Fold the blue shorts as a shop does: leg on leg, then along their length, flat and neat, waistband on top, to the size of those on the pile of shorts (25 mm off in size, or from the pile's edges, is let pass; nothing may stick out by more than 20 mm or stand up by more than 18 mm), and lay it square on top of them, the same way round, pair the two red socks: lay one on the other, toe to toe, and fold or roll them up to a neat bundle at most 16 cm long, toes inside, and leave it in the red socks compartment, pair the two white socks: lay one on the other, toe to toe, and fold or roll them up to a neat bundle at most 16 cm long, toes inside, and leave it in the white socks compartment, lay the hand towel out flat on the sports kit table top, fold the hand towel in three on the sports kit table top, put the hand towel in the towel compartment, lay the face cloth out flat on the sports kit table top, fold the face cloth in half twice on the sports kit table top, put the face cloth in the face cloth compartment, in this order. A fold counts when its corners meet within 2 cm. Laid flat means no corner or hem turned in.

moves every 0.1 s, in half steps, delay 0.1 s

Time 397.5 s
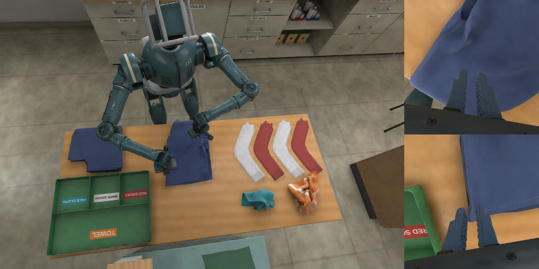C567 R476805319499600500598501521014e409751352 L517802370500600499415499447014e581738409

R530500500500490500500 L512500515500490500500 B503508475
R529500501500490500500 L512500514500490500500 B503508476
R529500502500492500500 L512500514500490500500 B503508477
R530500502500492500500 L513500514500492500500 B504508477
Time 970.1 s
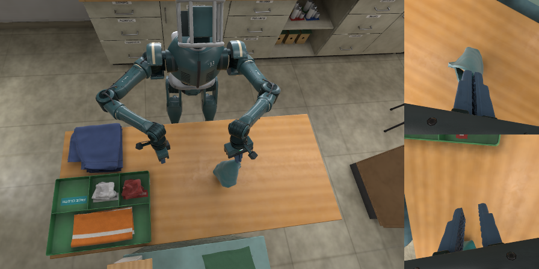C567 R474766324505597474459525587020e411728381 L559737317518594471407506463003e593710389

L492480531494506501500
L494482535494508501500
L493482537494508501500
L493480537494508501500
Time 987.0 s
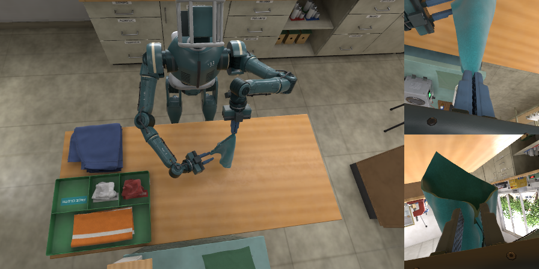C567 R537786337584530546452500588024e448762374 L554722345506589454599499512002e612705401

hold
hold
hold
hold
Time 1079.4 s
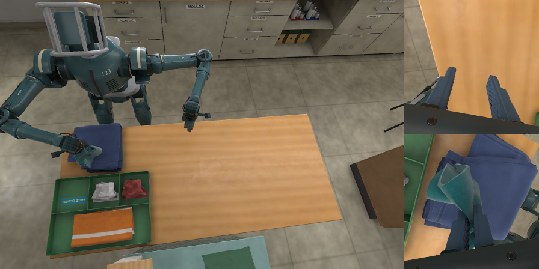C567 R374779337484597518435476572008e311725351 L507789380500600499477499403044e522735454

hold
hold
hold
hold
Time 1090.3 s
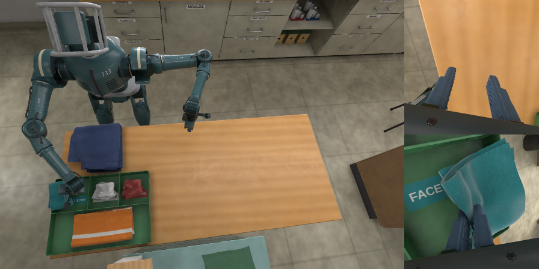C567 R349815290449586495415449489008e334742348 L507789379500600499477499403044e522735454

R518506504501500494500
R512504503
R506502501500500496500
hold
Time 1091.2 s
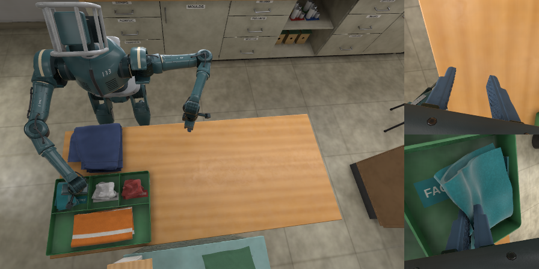C567 R354817291454589495412454490008e335743348 L507789379500600499477499403044e522735454

R516510500503498490500
R516512500501500490500
R516512502501500488500
R516514504502498486500
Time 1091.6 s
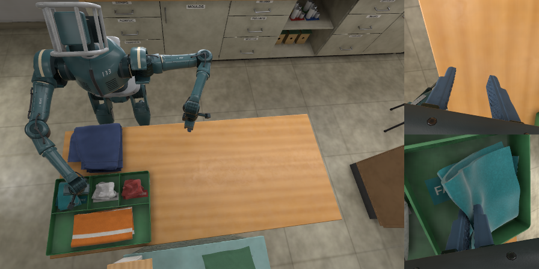C567 R357819291460591496409459489008e335744348 L507789379500600499477499403044e522735454

R514516504502498486500
R510520503502500486500
R508520501502500486500
R504516500501500490500
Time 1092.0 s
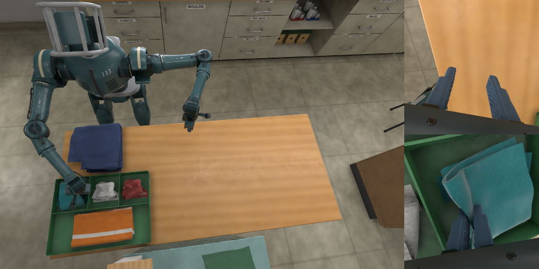C567 R360823292468595497406468488008e333746349 L507789379500600499477499403044e522735454

R502512500501500494500
R502506500500500496500
hold
hold
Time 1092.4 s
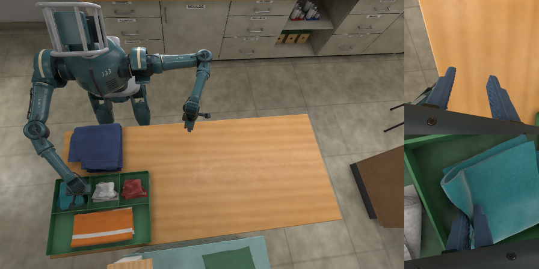C567 R361825292473596497405472488008e332747349 L507789380500600499477499403044e522735454

hold
R504502500500500496500
R508502501501500494500
R512504503501502492500
R512504503501502490500
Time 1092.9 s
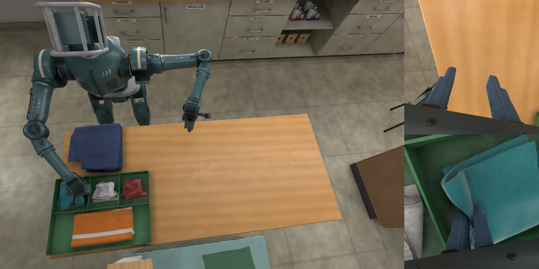C567 R361825292474597497404474488008e332747349 L507789380500600499477499403044e522735454

R507504507501500490500
R505504509501500492500
R503506508501500494500
R501506508501500494500
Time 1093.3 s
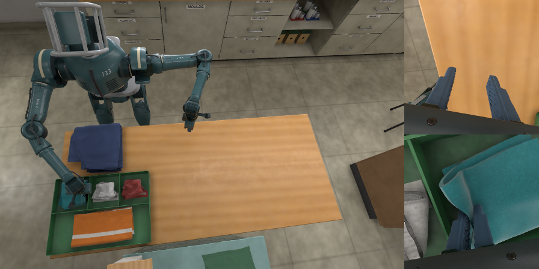C567 R363825293480598498403479488008e329747349 L507789380500600499477499403044e522735454

hold
hold
hold
R498502500
R494502497
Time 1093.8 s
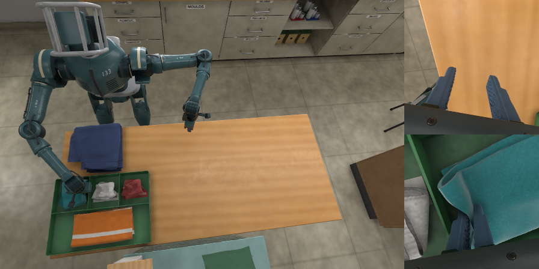C567 R363826294482598498402482488008e327747349 L507789380500600499477499403044e522735454

R491502495
R489502495
R487504494502502500500
R489504495
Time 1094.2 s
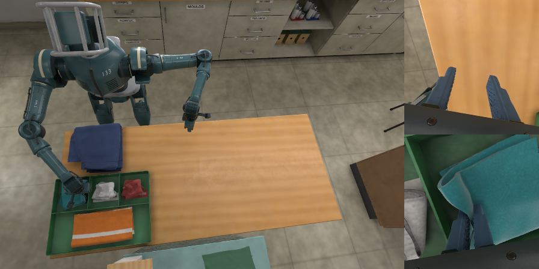C567 R362825293482598498402482488008e327747349 L507789380500600499477499403044e522735454

R492504497
hold
hold
hold
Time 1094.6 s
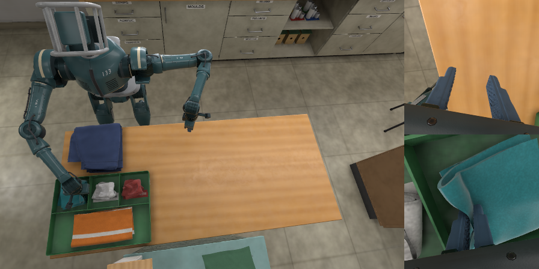C567 R361825293482598499402482488008e327747349 L507789380500600499477499403044e522735454

R494502497500500498532
R490502497500500496500
R488500497501500494500
R488498499499500494500
R488498497499500494500
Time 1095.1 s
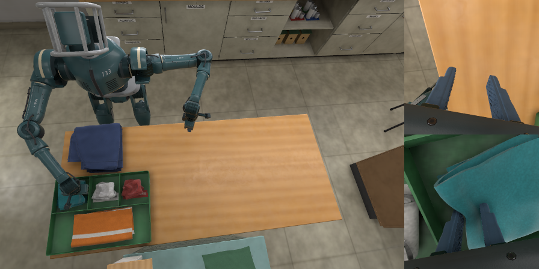C567 R359826292484599499402484488029e325747349 L507789379500600499477499403044e522735454

R488500497501500494500
R494500499
hold
hold
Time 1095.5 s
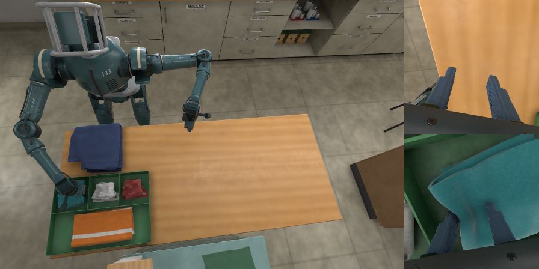C567 R357825292488599499401488488040e322747349 L507789379500600499477499403044e522735454

hold
R508498501498500496500
R516494502499500492500
R520488502501500490500
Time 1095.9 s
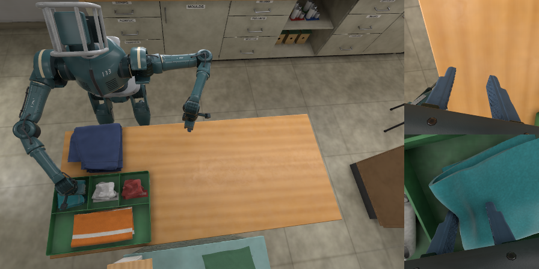C567 R358825292489599499401489488040e321747349 L507789379500600499477499403044e522735454

R518480500501498488500
R512474501501498488500
R506470501501500490500
R500470500501506492500
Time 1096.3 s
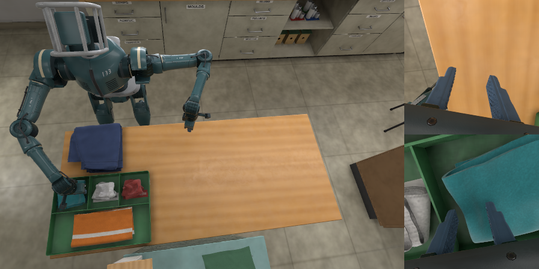C567 R361820292498600500401498487040e319745350 L507789379500600499477499403044e522735454

R496472500499508494500
R490472497496512496500
R488472497496514496500
R485474494495516495500
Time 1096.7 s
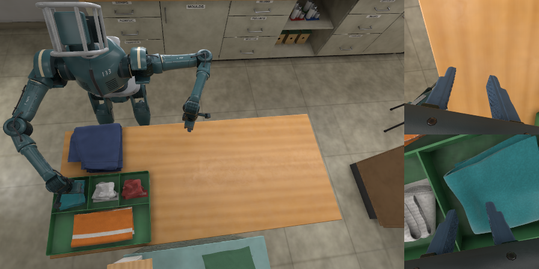C567 R360814292502600498400502494040e315743350 L507789379500600499477499403044e522735454

R483478494495516495500
R481484494496520496500
R480490496496522496500
R482492496494526497500
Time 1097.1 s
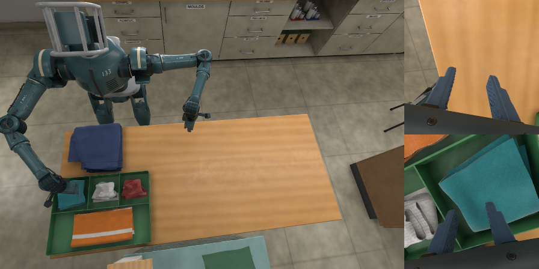C567 R357810291505600494400505508040e309740351 L507789379500600499477499403044e522735454

R482492496494528499500
R480492496496528500500
R479492493496528500500
R479494493496528500500
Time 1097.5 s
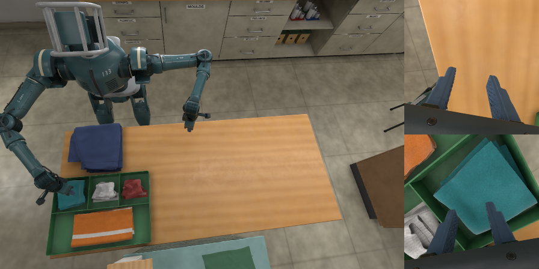C567 R354809290504599490403507525040e305739353 L507789380500600499477499403044e522735454

R481496494496528500500
R479496491496528500500e487492507
R479496491494528499500e490490503
R479498491496526500500
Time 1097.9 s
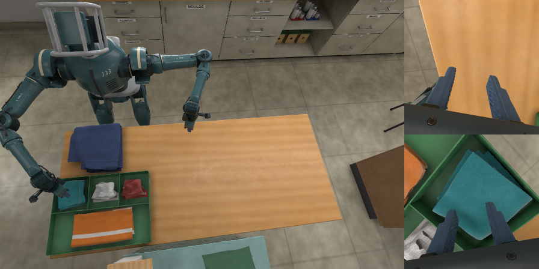C567 R349807288502599486412508547040e302738354 L507789380500600499477499403044e522735454

R483498492496522500500
R485498492496518500500
R489500495498514498500
R494500499
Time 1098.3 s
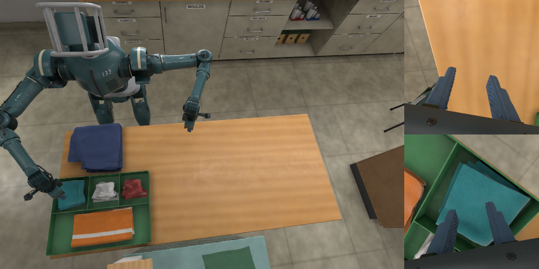C567 R345807286500598483419510558040e301737354 L507789379500600499477499403044e522735454

R500500500500502500500
hold
hold
R500500500500508498492
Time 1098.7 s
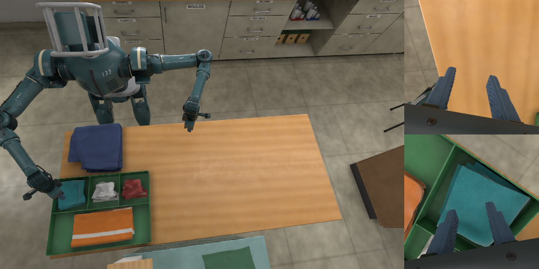C567 R345807286500598483421511561040e300737354 L507789379500600499477499403044e522735454

R500500500500518496500
R500500500500526496500
R498500498501530494500
R499500494499532494500
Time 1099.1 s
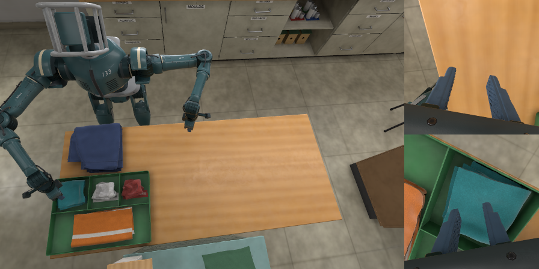C567 R345807286500599483431512571032e300737354 L507789379500600499477499403044e522735454

R499502494499534494500
R501502494501534494500
R500502496501534492500
R500500496501532492500
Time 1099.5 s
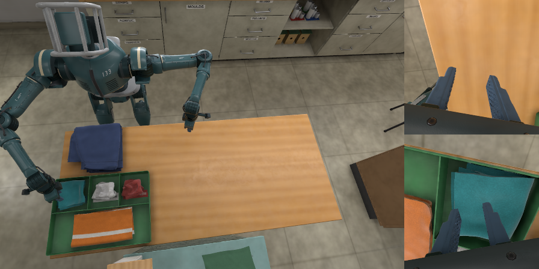C567 R345807284500599483452515586032e301738354 L507789379500600499477499403044e522735454

R498500496501532494500
R501500494501532494500
R501502494499534494500
R501500494499534494500
